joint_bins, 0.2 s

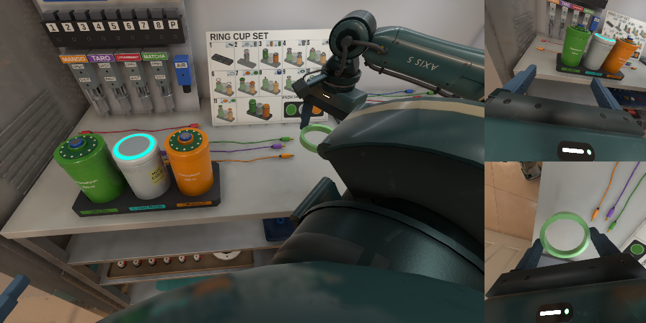R joints 93 117 -84 128 -86 98 -68, 220 -480 160, 0 0 -100, 98 -19 0, 89. L joints 48 72 -81 128 -56 -12 -62, 433 127 127, 65 -73 -18, -75 -67 0, 105. Torso joints 405. Base. Head -48 46. Camera 84 -60 484, 47 -52 -72, -74 -67 0

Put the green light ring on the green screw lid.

134 91 137 130 138 141 171 183 128 128 128 128 128 128 128 244 128 128 128 128 128 128
